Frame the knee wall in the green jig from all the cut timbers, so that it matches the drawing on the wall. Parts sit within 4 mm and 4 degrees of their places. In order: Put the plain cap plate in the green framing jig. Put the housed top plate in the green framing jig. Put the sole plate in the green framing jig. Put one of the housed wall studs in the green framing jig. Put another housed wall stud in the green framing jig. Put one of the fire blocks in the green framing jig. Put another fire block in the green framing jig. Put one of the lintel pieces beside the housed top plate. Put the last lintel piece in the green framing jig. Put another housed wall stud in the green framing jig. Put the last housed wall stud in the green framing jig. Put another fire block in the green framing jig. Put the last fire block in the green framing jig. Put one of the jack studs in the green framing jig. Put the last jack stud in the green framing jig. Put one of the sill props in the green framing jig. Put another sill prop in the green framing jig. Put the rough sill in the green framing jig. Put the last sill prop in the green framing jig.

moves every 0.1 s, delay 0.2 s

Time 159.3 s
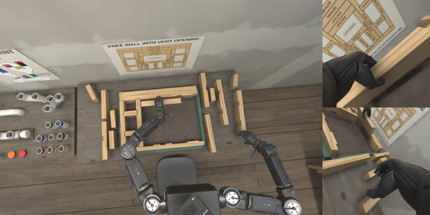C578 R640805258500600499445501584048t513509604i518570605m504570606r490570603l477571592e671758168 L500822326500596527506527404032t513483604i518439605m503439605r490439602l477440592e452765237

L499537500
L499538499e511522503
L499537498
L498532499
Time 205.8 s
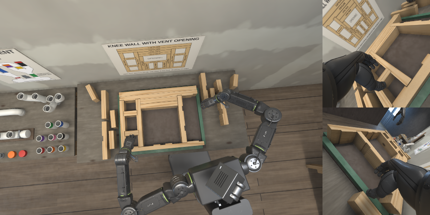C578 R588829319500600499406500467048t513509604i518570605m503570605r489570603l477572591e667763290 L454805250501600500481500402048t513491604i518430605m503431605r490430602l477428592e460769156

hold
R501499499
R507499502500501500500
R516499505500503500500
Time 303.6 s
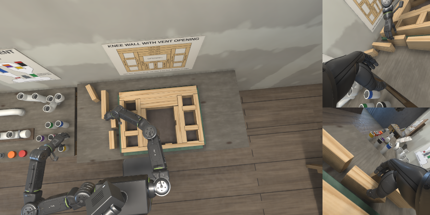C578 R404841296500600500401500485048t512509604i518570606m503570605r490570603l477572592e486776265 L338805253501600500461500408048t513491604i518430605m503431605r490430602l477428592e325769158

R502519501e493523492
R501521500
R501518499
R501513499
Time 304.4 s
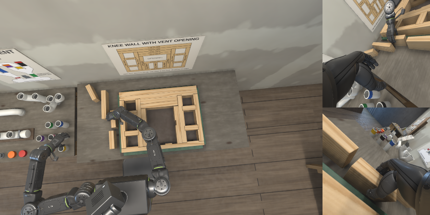C578 R404852297500600499401500484048t512509604i518570606m503570605r490570603l477572592e483786261 L338805253501600500461500408048t513491604i518430605m503431605r490430602l477428592e325769158

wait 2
Rt501505500i500496500m500495500r500495500l500495500
hold
Rt500505500i500495500m500495500r500495500l500495500
Rt500504500i500495500m500495500r500495500l500495500
Rt500504500i500494500m500495500r500494500l500495500
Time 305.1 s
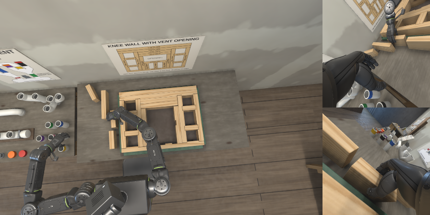C578 R404852297500600500401500485040t513513604i518567606m503565605r490566603l477567592e483786261 L338805253501600500461500408048t513491604i518430605m503431605r490430602l477428592e325769158

Rt500504500i500494500m500500499r500494500l500495500
Rt500506499i500496499m500498499r500498499l500495500
R502499500t502521495i500490497m500494498r500496499
Rt503534488i499484495m500490497r500495499l500499500
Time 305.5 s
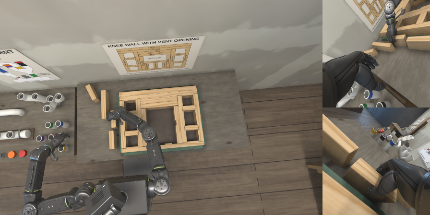C578 R404852297500600500401500484035t513514605i518562606m503563605r489561603l477561592e483786261 L338805253501600500461500408048t513491604i518430605m503431605r490430602l477428592e325769158

Rt504538485i499481494m500490497l500498500
Ri499480494m500489497r501495499
Ri500479494r501494499
Rt502537485l501498500
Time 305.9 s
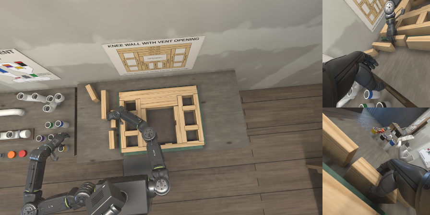C578 R404852297500600500401500484032t514517604i517561605m503561605r489561602l477560592e483786261 L338805253501600500461500408048t513491604i518430605m503431605r490430602l477428592e325769158

Rl501498500
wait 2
R501497499
R501493498501498500500t500537485
R501484498501496500500
R502474499500495500500
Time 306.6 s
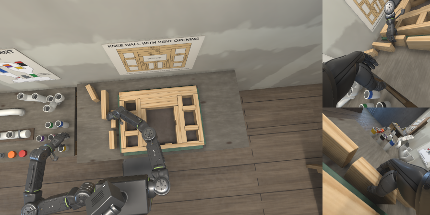C578 R404852297500600500401500484032t515517604i518561605m503561605r490560603l477559592e483786261 L338805253501600500461500408048t513491604i518430605m503431605r490430602l477428592e325769158

R502462499
R502451499500498501500
R502444499
R502442498e510468509
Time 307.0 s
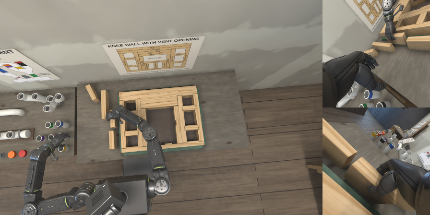C578 R404842297500600500402500480032t514517604i518561605m503561605r490560603l477559592e486780264 L338805253501600500461500408048t513491604i518430605m503431605r490430602l477428592e325769158

R502449498e505472507
R501462498e502478504
R501476498t499537485m501489497
hold
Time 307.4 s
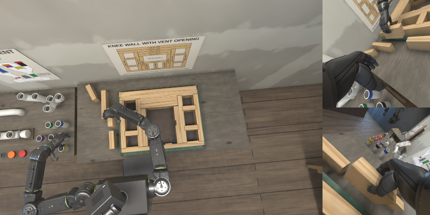C578 R404824297500600500402500479032t514517604i518561605m503561605r490560603l477559592e490770266 L338805253501600500461500408048t513491604i518430605m503431605r490430602l477428592e325769158

hold
hold
hold
R507498497
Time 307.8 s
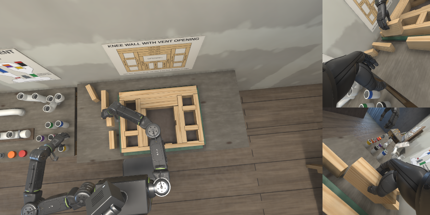C578 R404820297500600500402500479032t513517604i518561605m503561605r490560603l477559592e490769266 L338805253501600500461500408048t513491604i518430605m503431605r490430602l477428592e325769158

R515498494
R530498489499501501500
R542499484499501502500
R552498480499501503500e562498499
R558498478499501504500e565498495
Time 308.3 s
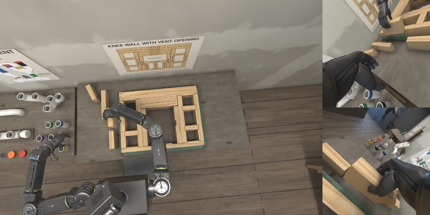C578 R408820295499600500402499479032t513517604i518561605m503561605r490560603l477559592e496769267 L338805253501600500461500408048t513491604i518430605m503431605r490430602l477428592e325769158

R560498477499501504500e567500489
R561500477498501504500e565502484
R561501477498501504500e565503478
R562501477498501504500e563504473
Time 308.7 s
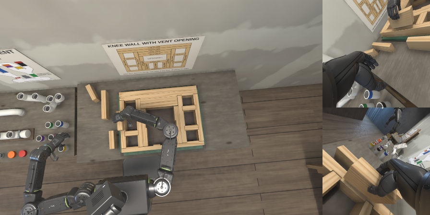C578 R429819288494600500402494481032t513517604i518561605m503561605r490560603l477559592e525768264 L338805253501600500461500408048t513491604i518430605m503431605r490430602l477428592e325769158

R561501476498501505500e561504468
R561501476498501506500
R561501477498501506500
R561501478498501507500
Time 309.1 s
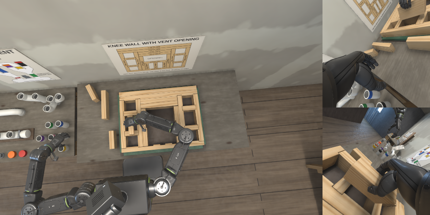C578 R450820280488599499402488483032t513516604i518561605m503561605r490560603l477559592e546770254 L338805253501600500461500408048t513491604i518430605m503431605r490430602l477428592e325769158

R562502478498502507500
R562502478498502507500
R558503479499501507500
R550504482499501506500
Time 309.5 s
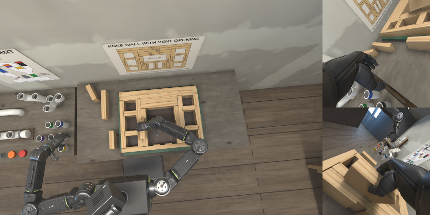C578 R468821273481598498403481485032t513516604i518561605m503561605r490560603l477559592e560771241 L338805253501600500461500408048t513491604i518430605m503431605r490430602l477428592e325769158

R533503488
R517502493
hold
hold
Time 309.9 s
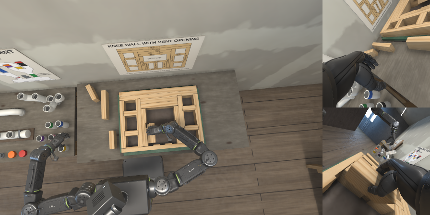C578 R486822267473596497405473487032t513516604i518561605m503561605r490560603l477559592e572770224 L338805253501600500461500408048t513491604i518430605m503431605r490430602l477428592e325769159

hold
hold
R500513499500499501500e498501504
R500527498t499537485i499480494m501489496r500494498
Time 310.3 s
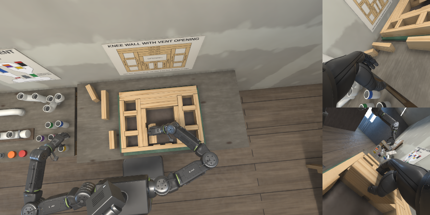C578 R486822267474596497405473487032t513516604i518561605m503561605r490560603l477559592e572770224 L338805253501600500461500408048t513491604i518430605m503431605r490430602l477428592e325769159

R499537498
R499539497
R500539497500500501500
R500538497500499501500
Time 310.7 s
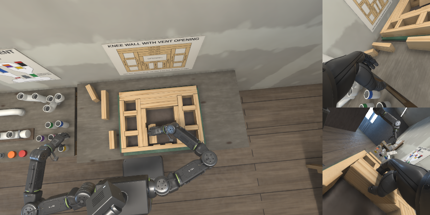C578 R486832267473596496405472486032t512516604i517561605m504561605r489560602l477560592e570774226 L338805253501600500461500408048t513491604i518430605m503431605r490430602l477428592e325768159

R499533497
R498526498
R496516498
R495508498
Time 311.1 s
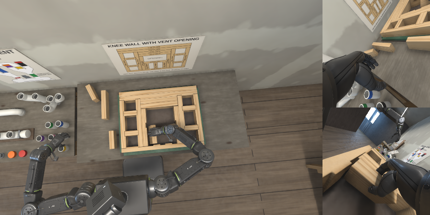C578 R486843266472596495405471485032t512516604i517561605m504561605r489560602l477560592e568778228 L338805253501600500461500408048t513491604i518430605m503431605r490430602l477428592e325769158

R494502498
R495501498
R496501498
R499503498
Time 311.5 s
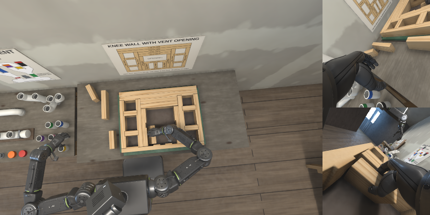C578 R484848266472596496405472485032t512516604i517561605m504561605r489560602l477560592e567780229 L338805253501600500461500408048t513491604i518430605m503431605r490430602l477428592e325769158

hold
hold
R500502499
Rt502537485r501495499l500498499
hold
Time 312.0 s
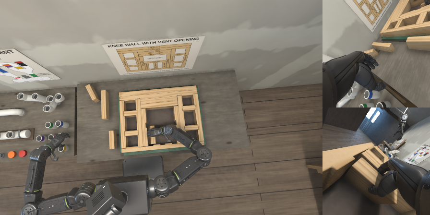C578 R483848265472596496405472485032t512516604i517561605m504561605r489560602l477560591e567781229 L338805253501600500461500408048t513491604i518430605m503431605r490430602l477428592e325768159

hold
R500501499t500520495i501490498m500494498r500497499l500499500
R500499498t499500500i500499500m500499500r499500500l500500501
Rt500499500i500501500m500501500r500501500l500501500
R501499499t500499500i499502500m500502500r500502500l500502500
R503496499500500502500t500500499i500502500m500503500r500503500l500503500
R505492499500500504500t500499500i500503500m500503500r500503500l500503500
R506490499499500506500t500492500i500508500m500508500r500508500l500508500
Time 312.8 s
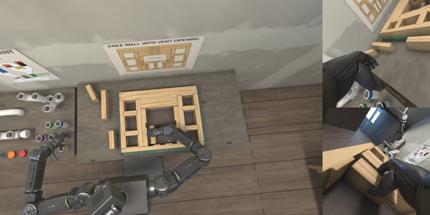C578 R483848265472596496405472485036t512513604i517563605m504562605r489562602l477561592e567781229 L338805253501600500461500408048t513491604i518430605m503431605r490430602l477428592e325769159

R506490500500500506500t500494500i501507500
R499493499t501497500i501504500m500504500
R491496498i501500500l500503500e497500505
R485499497t501501500e494502509
